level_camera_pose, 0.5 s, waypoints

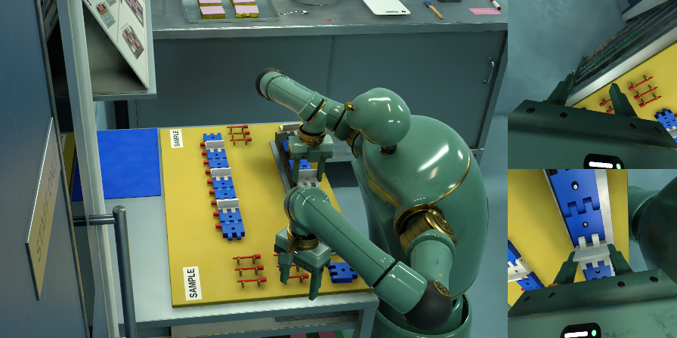R 182 1002 1468, -1 100 1, 99 1 15, 55. L 131 972 1018, 0 100 0, -75 0 66, 66. Base. Camera 1083, 2 56 83, 100 -4 0
R545750617499600501599501515055 L533743505500600500425500566066 B500500500

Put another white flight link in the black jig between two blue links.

R545753617499600501599501515042
